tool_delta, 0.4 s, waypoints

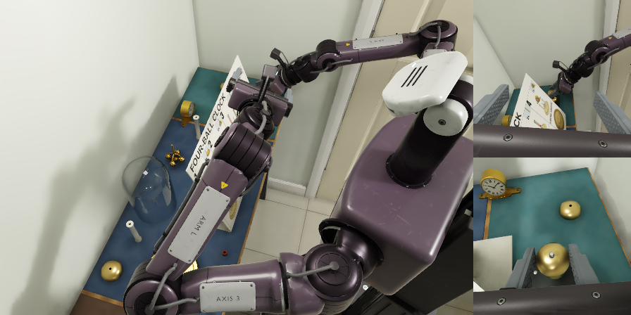R 68 929 933, -69 67 27, 36 0 93, 42. L 56 594 609, 16 36 92, 92 27 -27, 110. Base. Camera 1017, 0 82 57, 100 0 0

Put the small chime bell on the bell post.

R477501519500500500493 L500500500 B500500500
